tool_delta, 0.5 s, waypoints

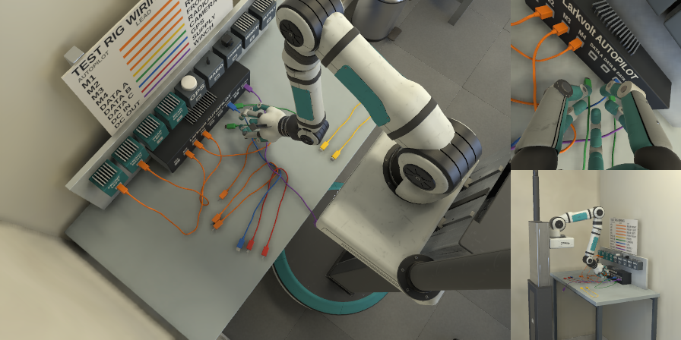R -4 1202 515, -71 62 34, 58 23 78, 31, tips 0 -24 146, 23 -7 147, 14 19 146, -14 19 147, -23 -7 146. Base. Camera 2126, 2 96 29, 100 -2 0

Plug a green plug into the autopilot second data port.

R493517483526486478500t500501500i500500500m500500500r501500500l500500500 B500500500
